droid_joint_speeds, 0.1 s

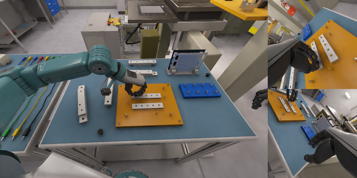R joints 95 85 -77 119 101 -59 -12, 449 -318 138, 3 2 -100, 71 71 3, 35, tips 15 22 124, 24 72 126, 6 72 125. L joints 68 49 -63 124 65 -64 8, 456 108 54, 9 0 -100, -50 87 -5, 16, tips 15 -30 124, 24 -60 125, 7 -61 125. Torso joints 254. Base. Head 18 50. Camera 163 24 444, 61 20 -77, 31 -95 0

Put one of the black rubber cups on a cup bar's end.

[0.00, 0.00, 0.00, 0.00, 0.00, 0.00, 0.00, 0.63, 0.000, 0.000, 0.000, 0.000, 0.000, 0.000, 0.000, 0.000, 0.000, -0.06, 0.01, -0.03, 0.03, -0.08, 0.04, 0.02, 0.99, 0.000, 0.000, 0.000, 0.000, 0.000, 0.000, 0.000, 0.000, 0.000, 0.000, 0.000, 0.000, 0.00, 0.00, 0.00]
